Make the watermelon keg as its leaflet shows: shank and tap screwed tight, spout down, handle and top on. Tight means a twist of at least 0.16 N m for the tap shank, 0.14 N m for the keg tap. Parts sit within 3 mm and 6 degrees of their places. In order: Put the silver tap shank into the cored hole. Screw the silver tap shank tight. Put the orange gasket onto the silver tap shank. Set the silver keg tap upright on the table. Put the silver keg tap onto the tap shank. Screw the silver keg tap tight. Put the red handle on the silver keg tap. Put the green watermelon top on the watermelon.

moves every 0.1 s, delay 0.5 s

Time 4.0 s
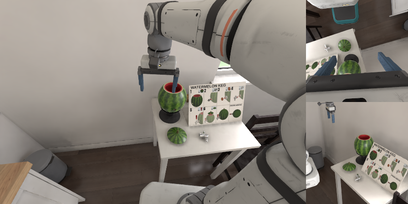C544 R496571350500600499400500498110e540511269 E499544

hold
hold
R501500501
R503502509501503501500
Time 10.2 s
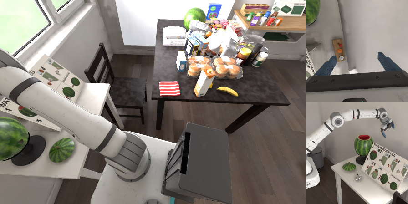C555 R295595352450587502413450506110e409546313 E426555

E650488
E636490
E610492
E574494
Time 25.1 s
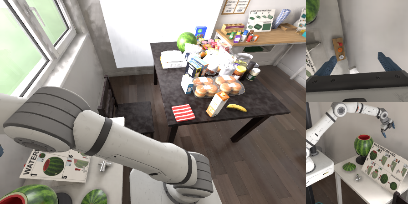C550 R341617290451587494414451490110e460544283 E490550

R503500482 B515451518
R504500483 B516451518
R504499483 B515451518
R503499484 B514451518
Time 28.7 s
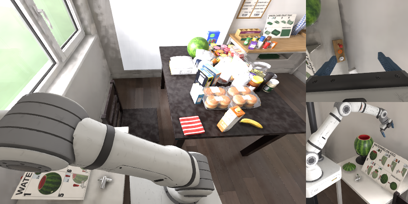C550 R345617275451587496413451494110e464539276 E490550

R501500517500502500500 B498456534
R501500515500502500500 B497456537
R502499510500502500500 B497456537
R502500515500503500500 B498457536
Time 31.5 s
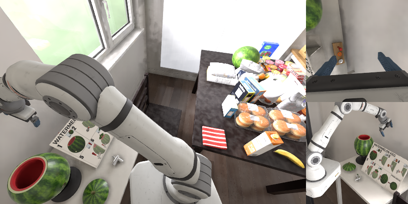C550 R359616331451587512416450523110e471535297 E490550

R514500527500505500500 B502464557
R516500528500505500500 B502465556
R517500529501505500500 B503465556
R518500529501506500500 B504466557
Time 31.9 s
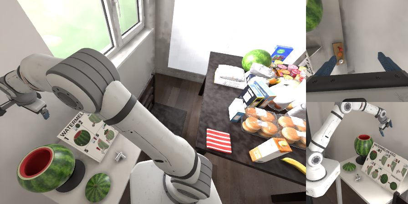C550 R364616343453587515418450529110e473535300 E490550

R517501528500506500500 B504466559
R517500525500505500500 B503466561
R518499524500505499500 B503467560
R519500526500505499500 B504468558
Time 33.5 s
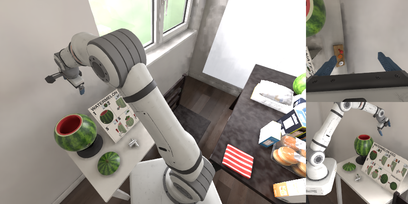C550 R395616387459587529430450552110e486532315 E490550

R526501522500505500500 B505476553
R528499520501505500500 B506477550
R530499522500506500500 B506478549
R528501522500506500500 B506479551
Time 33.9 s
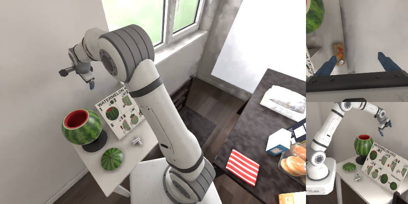C550 R405616397461587532435450557110e490531318 E490550

R526500518500506500500 B506479551
R527499517500505500500 B506480548
R528500518500505499500 B506481547
R529501518500506499500 B507482547
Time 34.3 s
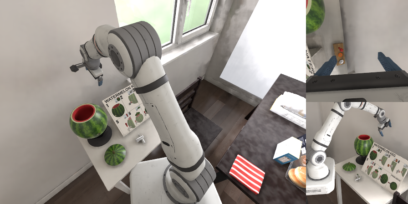C550 R416616405464587535439450561110e494530320 E490550

R527500516500506500500 B507482548
R527500515500505500500 B507483547
R527499514500505500500 B507483545
R528499515500505500500 B507484545
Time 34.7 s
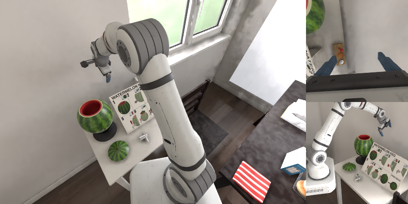C550 R427616413467587537444450566110e498530323 E490550

R527500514500505500500 B507485546
R526500511501505500500 B507485545
R527500512500505500500 B507486543
R527501512500505500500 B507487542
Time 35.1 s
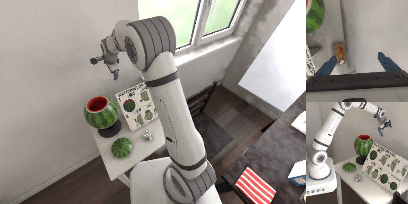C550 R439616420470587540450451571110e503529325 E490550

R529500512500505500500 B507487540
R528500511500505500500 B508488539
R527500510500505499500 B508488539
R526500509500505499500 B507489539
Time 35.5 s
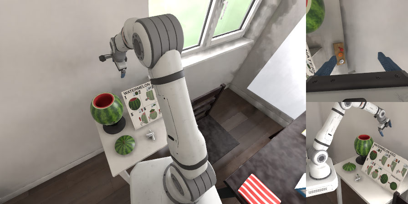C550 R449617425473587542454450574110e506528326 E490550

R524500507500504500500 B507489539
R524499506500504500500 B506490537
R525500508500504500500 B506491536
R524500507500504500500 B506491534
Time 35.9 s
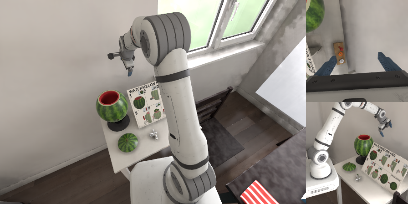C550 R461616430476587544460450577110e511528327 E490550

R524500507500504500500 B506492533
R523500506500504500500 B506492534
R521500505500504500500 B505493533
R520500504500504500500 B504493531
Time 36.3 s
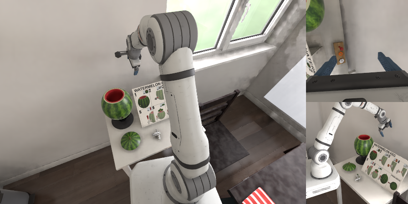C550 R470617432478587545464450579110e514527327 E490550

R522500504500504499500 B503494529
R523500504500504499500 B503494528
R521500504500504500500 B503495526
R520500504500503500500 B504495526
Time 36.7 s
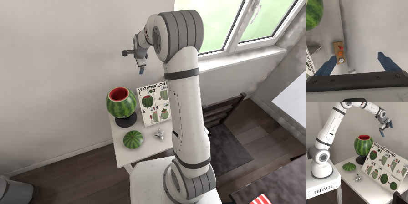C550 R480617435481587546469450581110e518526328 E490550

R518500503500503500500 B503496525
R517500503500503500500 B503496524
R516500502500503500500 B502497522
R516499502500503500500 B502497521
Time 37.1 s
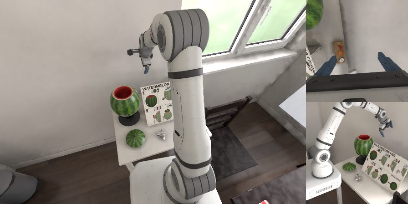C550 R488617437484587547472451582110e520526328 E490550

R515500502 B502497521
R515500501500502500500 B502498519
R514500502500502500500 B502498518
R513500502500503500500 B502499517
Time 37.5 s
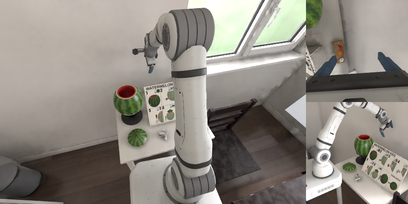C550 R496616438485587547476450584110e523526328 E490550

R512500501 B501499515
R511500501500502499500 B501499514
R511499500500502500500 B501500512
R510499500500502500500 B501500512
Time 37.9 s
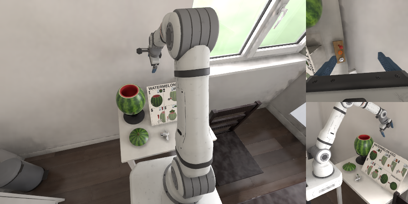C550 R502617439487587548479451584110e525526328 E490550

R509500500 B500500511
R508499500500501500500 B500501510
R506499500500501500500
R505500500 B501502507
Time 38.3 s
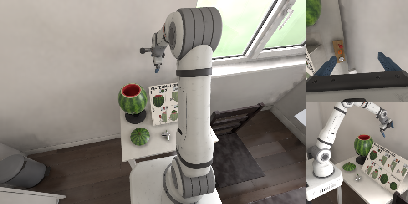C550 R506616440489587548482451585110e526525328 E490550

R505500500501501500500
R504500499 B500502505
R504499499500501500500
R503499499
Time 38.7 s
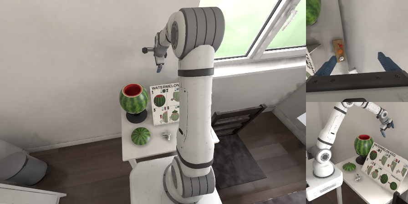C550 R510616440489587548483451585110e527525328 E490550

hold
R501500500
R501499500
hold
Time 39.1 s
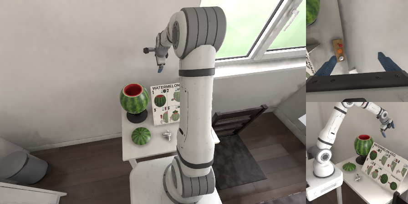C550 R511617440490587549484450585110e528525328 E490550

hold
hold
hold
R502501500499497499500 B500500500
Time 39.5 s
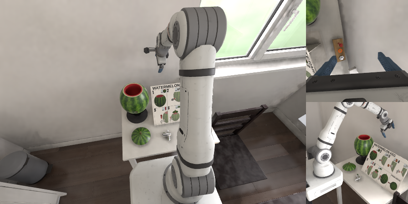C550 R512616440490587549484450585110e528525328 E490550

R504503501499493498494
R506506501498488496500
R508507501497484495491
R509508501496483495500
R511507502496483495496
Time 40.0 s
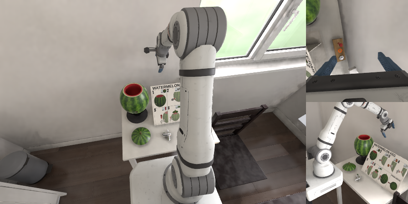C550 R512617440490587548484450585110e528525328 E490550

R511507502496483495500
R510507502496483494497
R510507502496483494500
R510508502497482495496
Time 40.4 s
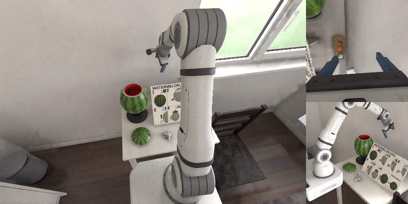C550 R515619441487589543466455583100e530527332 E490550

R510507502497482495500
R510507502496483495496
R510507501496483494500
R510508502496483494496
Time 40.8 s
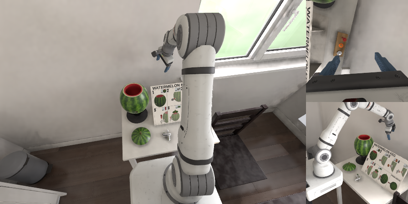C550 R519622441484592535444463574093e532530336 E490550

R511508501497483495500
R511508501497483495497
R513510502496483495500
R513512504496483494496
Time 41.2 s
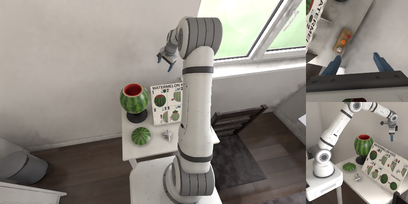C550 R523625442484595526425471560085e534534341 E490550

R514517504496483494500
R514519504497483494495
R516522504497483495500
R518525506497483495496
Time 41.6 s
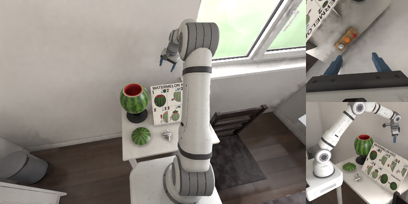C550 R527628443486597518411479541078e535539346 E490550

R519529506496483494500
R519531506496483494496
R517529505497485495500
R516525504497487496500
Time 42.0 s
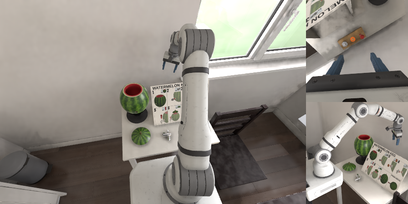C550 R533635445490599510402489519069e537546352 E490550

R512518503498490497500
R508513503499493497500
R504506502500496498500
R502502500500498499503
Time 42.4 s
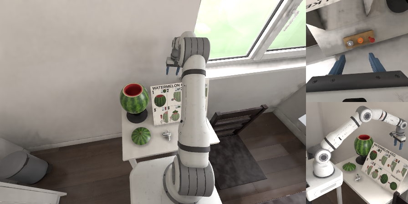C550 R540645447496600503400496498061e539553357 E490550

hold
hold
R500499500500501500496
hold
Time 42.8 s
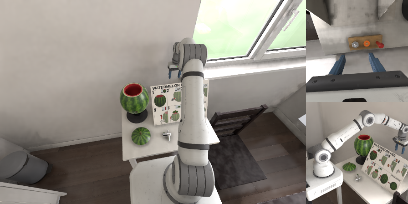C550 R545654449500600500402500483061e540560362 E490550

hold
R500500500500500500506
R500500500500500500515
hold
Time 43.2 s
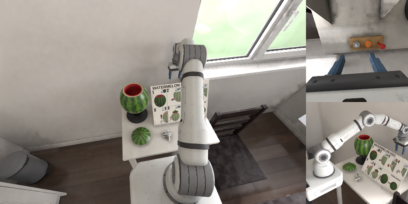C550 R545654449501600500402501482064e540560362 E490550

R500501500
R500505502500500500493
R500512505500500500480
R500520507
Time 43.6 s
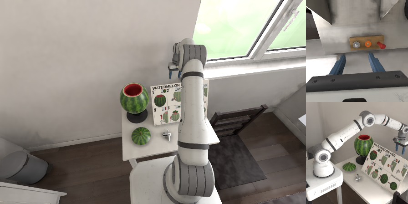C550 R545654449501600500402501482060e540560362 E490550

R501526507500500500487
R501528506
R501529504
R500529501
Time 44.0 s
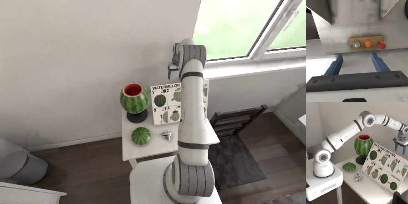C550 R545655449501600500402501482075e540561363 E490550

R500530500500500500497
R500527499500500500507
R500523500
R500517500
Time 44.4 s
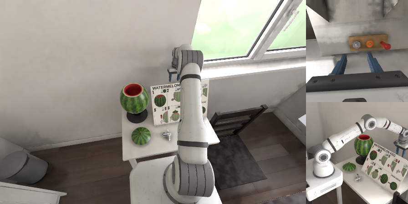C550 R545665452501600499402501482054e540570367 E490550

R500512500
hold
R500502499
hold
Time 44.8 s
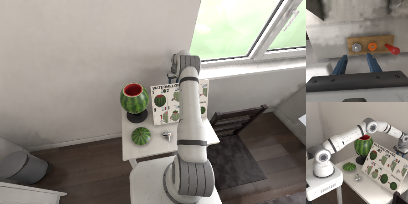C550 R545677452501600499402501482051e540577369 E490550

hold
hold
hold
hold
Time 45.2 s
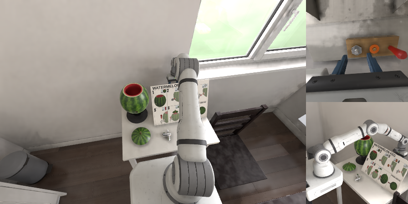C550 R545681452501600499402501482051e540578370 E490550

R500501500
R500503500
R500505500500500500503
R500506500
R500506500
R500506500500500500496
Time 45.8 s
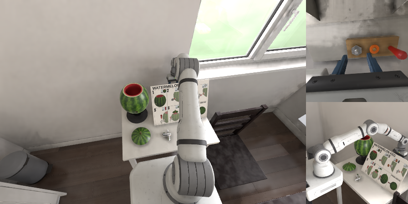C550 R545681452501600499402501482051e540578370 E490550

R500505500
R500506499
R501506500
R501506500
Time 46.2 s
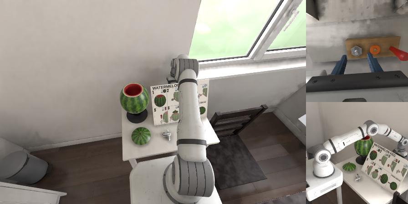C550 R545683452501600499402501482054e540580370 E490550

R501505500
R500505500
R501505500
R501506500
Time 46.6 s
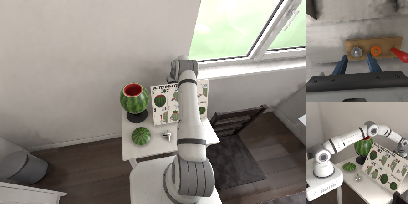C550 R545686452501600499402501482050e540581371 E490550

R500506500
R499506500
R499506500
R500507500
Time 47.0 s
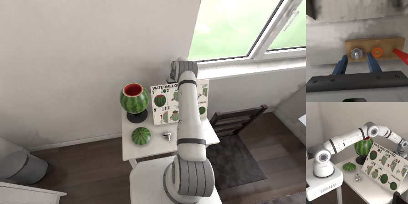C550 R546688452501600499402501482050e541583371 E490550

R500506500
R500506500
R500506500
R500507499500500500503
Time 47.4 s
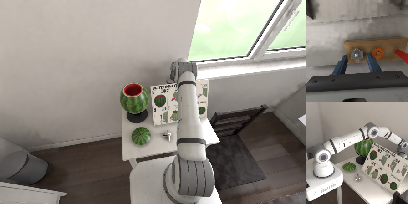C550 R546691452501600499402501482050e541585372 E490550

R500506500
R500505500
R501503500
R501502499501500500496
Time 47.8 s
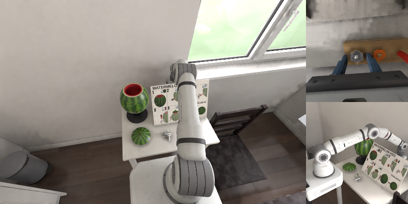C550 R546694452501600499402501482050e541587373 E490550

hold
R500500500
hold
hold
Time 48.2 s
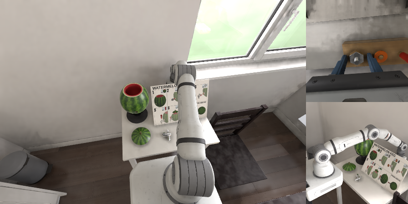C550 R546696452501600499402501482053e541589373 E490550

hold
R500500500500500500460
R500500500500500500460
R500500500500500500460
